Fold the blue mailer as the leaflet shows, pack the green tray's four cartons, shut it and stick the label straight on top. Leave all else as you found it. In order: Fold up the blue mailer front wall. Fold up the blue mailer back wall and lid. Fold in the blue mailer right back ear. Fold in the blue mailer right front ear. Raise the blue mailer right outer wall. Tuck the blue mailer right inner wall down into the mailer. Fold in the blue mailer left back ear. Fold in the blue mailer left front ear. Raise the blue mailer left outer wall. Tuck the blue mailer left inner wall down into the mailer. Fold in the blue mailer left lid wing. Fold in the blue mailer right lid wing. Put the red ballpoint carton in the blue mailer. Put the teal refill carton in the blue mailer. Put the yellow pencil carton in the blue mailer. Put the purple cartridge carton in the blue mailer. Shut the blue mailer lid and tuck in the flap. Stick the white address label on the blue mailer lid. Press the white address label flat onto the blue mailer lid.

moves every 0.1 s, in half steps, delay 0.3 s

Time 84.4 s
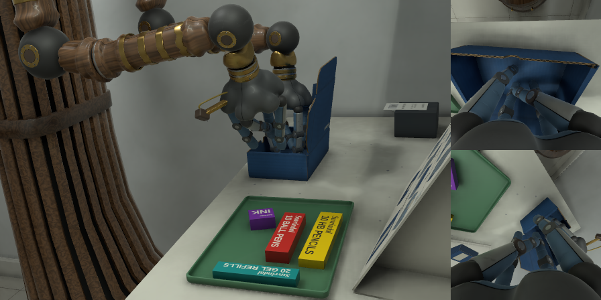C518 R513582516519589541534455582000t500528660i531505689m499537691r471504689e402526524 L530606570498600491459508591000t500473661i532495689m499464690r473498689e447526637

Rr495500501 Lr492497502
Lt500497497r492497503
Lr491497503
hold
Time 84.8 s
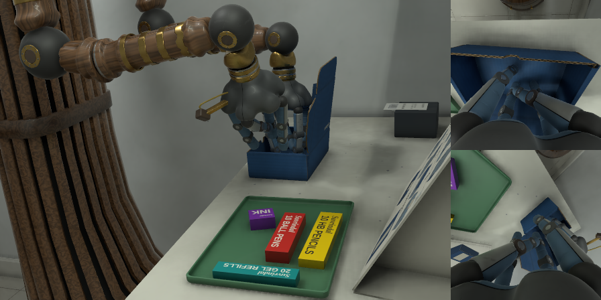C518 R513582516519589541534455582000t500528660i531505689m499537691r467504690e403526524 L530606570499600491459508591000t500473661i532495689m499465690r473498688e447526637

R500498500 L490524503r492496502
Lt500498498r489496502
Lr488496502
Lr487496502
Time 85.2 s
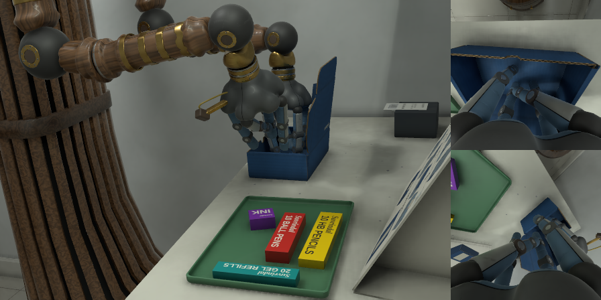C518 R513582516519589541534455582000t500528660i531505689m499537691r464504691e403526524 L530606570499600491459508591000t500473661i532495689m499465690r473498689e447526637

R519498486504502502500 Lt500498499r486496502
R552496462509506505500 Lr485495502
R577498450513510509500 Lt500497497r484496502
R584502457515510509500 Lr484496501
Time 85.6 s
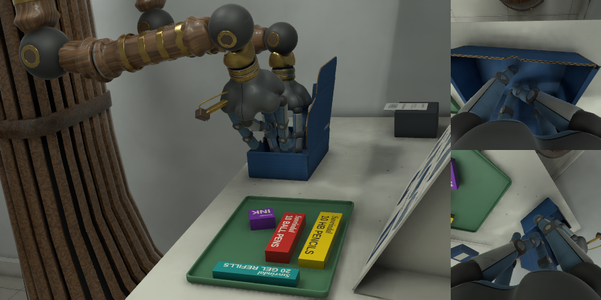C518 R513582515519589541534454582000t500528660i532505689m499537691r464504691e403526524 L530606570499600491459508591000t500473661i532495689m499465690r474497689e447526637

R575508484515506505500 Lr483496501
R558518518512504499500 Lr482495501
R524518538510504499500 Lt500498498r486495501
R482506536510508501500 Lr483495503
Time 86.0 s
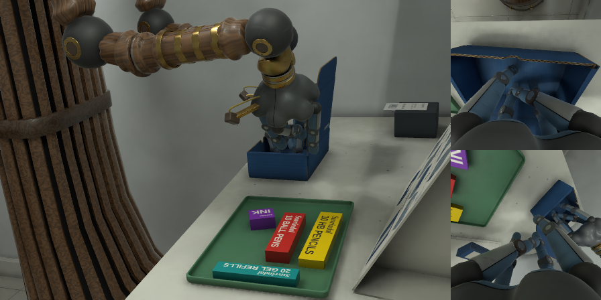C518 R529582507517585550541447574000t500528660i531505689m499537691r464504691e425523526 L530606570499600491459508591000t500473661i532495689m499465690r473497688e447526637

R455500531510512503500 Lr483495504
R449502527511514505500 Lt500499499i501500500
R451506531511516505500m501495499 Lr486495504
R453510535511520505500m502494499
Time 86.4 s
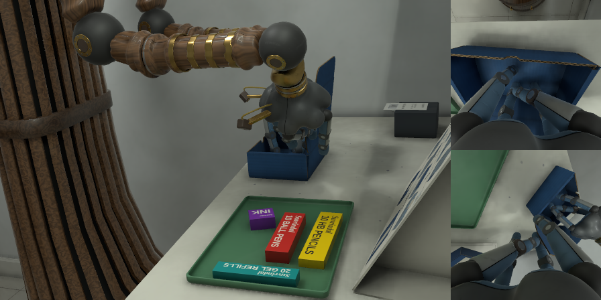C518 R532585513519580557545442568000t500528660i532505689m499537691r464504691e430522526 L530607570499600491459508591000t500473661i531495689m499465690r470497686e446526637

R462512542513526505500m503494499 Lr487495504
R471510551515532505500m504493499 Lr487495505
R484504556517540506500
R500498558519546508500m505493498 Lr487495504
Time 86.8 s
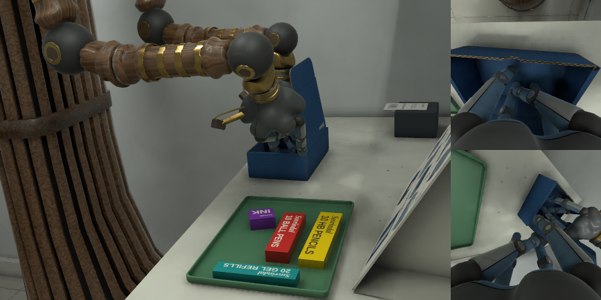C518 R522586520525577559557439556000t500528660i532505689m496535690r464504691e415525525 L530607570499600491459507591000t500473661i532495689m499465690r469497686e446526637

R516492557519548512500t500502498m505492498 Lr488495503
R526490554518546514500m505494498e463498488
R535488547516542518500m505494498
R540488536515538525500t500501499
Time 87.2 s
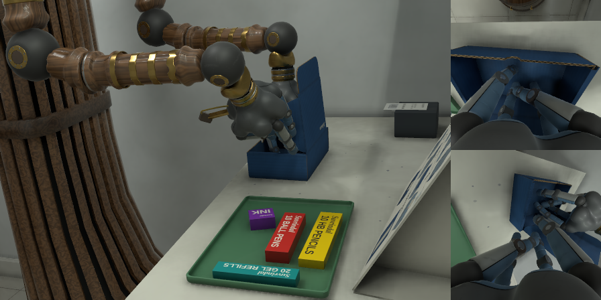C518 R521586531539572558574438527000t500527661i532505689m497534690r464504691e397526523 L530606570499600491459508591000t500473661i532495689m499465690r470497688e447526637

R545490526514536535500t500501499m504493498 Lr487495503
R546492519516534541500m504492498
R542494514514530539500m504492498 Lr486495504
R531496507511524529500t500501499m504492498 Lr484495504
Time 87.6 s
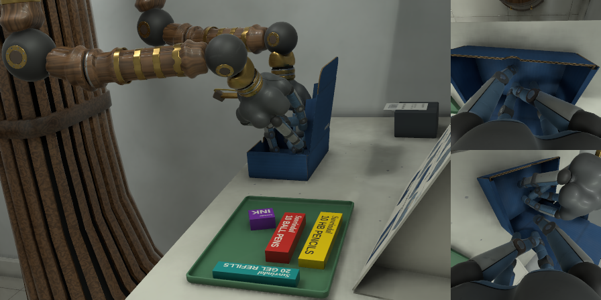C518 R528584539543573553587451495000t500527661i532505689m499532689r464504691e395526523 L530606570499600491459508591000t500473661i532495689m499465690r471497688e447526637

R521498504506514517500t500501499 Lr480495504
R508502501503506508500 Lr481497503
R481502494497492492500t500504496m502493499
R444502482489474471500 Lr480498503
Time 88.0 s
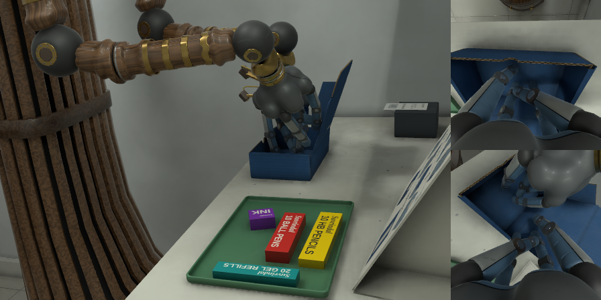C518 R535583541536578552593476473000t500527661i532505689m500530689r464504691e408526527 L530606570499600491459508591000t500473661i532495689m499465690r472495689e447526637

R422498470482460460500t500504496m502494499 Lr479498503
R420494464478452458500t500505496m502493499 Lr478499503
R438490460474442464500m500497499 Lr477499503
R460486460467434475500t500501499m500496499
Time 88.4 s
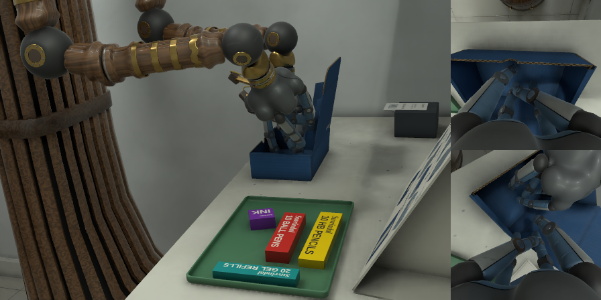C518 R529583539539576552592464485000t500527661i532505689m500534690r464504691e403526525 L530606570499600491459508591000t500473661i532495689m499465690r472495689e446526637

R476484462462430484500t500503498m500495499 Lr478500503
R480482464460430486500 Lr487500502
R480482466463434488500m500496499 Lr478500503
R481484470467440489500m500494499 Lr480500503
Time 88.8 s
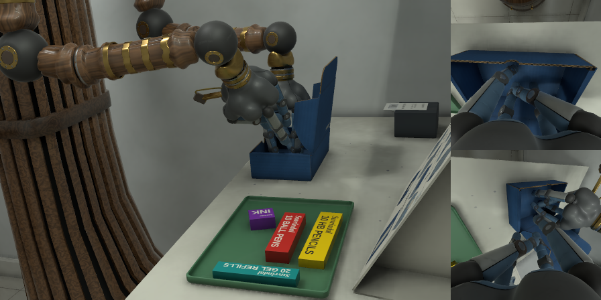C518 R516580530534578552576445533000t500528661i532505689m499536691r464504691e392526521 L529606569499600491459508591000t500473661i532495689m499465690r469495690e446526637

R483486476473454493500t500501499 Lr477500503
R488490485481470496500m500496499 Lr476500503
R495494492490482497500t500502498m500494499 Lr476500503
Lr476501503
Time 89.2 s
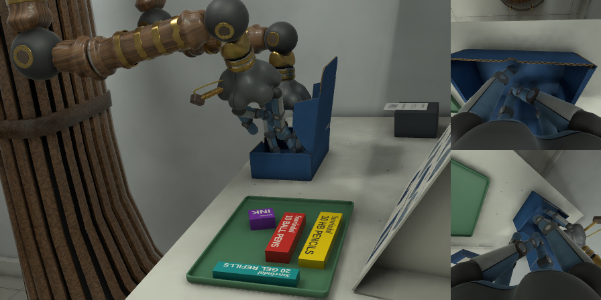C518 R512577523520588543545453576000t500528661i532505689m499538691r464504691e399526523 L530606570499600491459508591000t500473661i532495689m499465690r471496689e447526637

Rm501497499
Rm501498500 Lr476501504
Rm500498500 Lr474501504
Rm500496499
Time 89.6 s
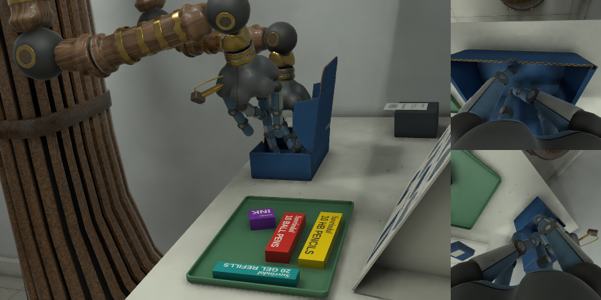C518 R511576521517590539536457583000t500527661i532505689m499538691r464504691e400526523 L530606570499600491459508591000t500473661i532495689m499465690r469496688e447526637

Rm500496499 Lr477501504
R500502502 Lr476501504
Rm501494499 Lr477501504
hold
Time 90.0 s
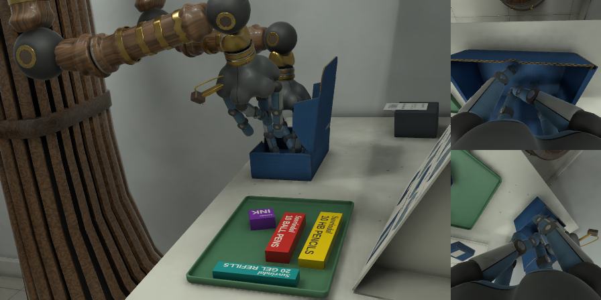C518 R511576521517590539536457583000t500527662i532505689m499540692r464504691e400526523 L529606569499600491459508591000t500473661i532495689m499465690r468496689e446526637

hold
Rt500497502i505500500m500499499r496499500 Lr476502503
Rt500467520i524499502m501518501r477499501
Rt500429529i544497500m501543497r452498498 Lr475502503
Rt500399519i565496491m501558492r439497492
Rt500403497i548496491m501551488r449497488 Lr477502504
